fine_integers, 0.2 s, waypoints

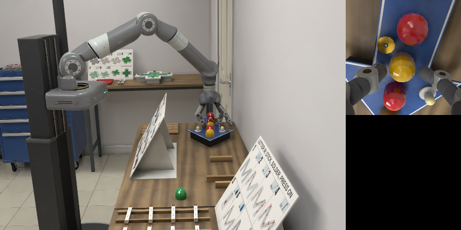R 655 300 77, 3 1 -100, 96 27 3, 47, tips 0 -37 176, 30 99 174, 0 33 178, -30 99 175. Base. Camera 873 -1678 700, -20 94 -28, 98 20 -3
65527,30012,7664,18871,24900,338,4658,0,-3695,17554,3034,9931,17447,0,3294,17751,-3034,9932,17452,0,0,0

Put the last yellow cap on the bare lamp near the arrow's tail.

64725,29955,10481,18938,24881,376,5255,0,-3891,17547,3034,11907,16174,0,3666,17785,-3034,11592,16374,68,5,0
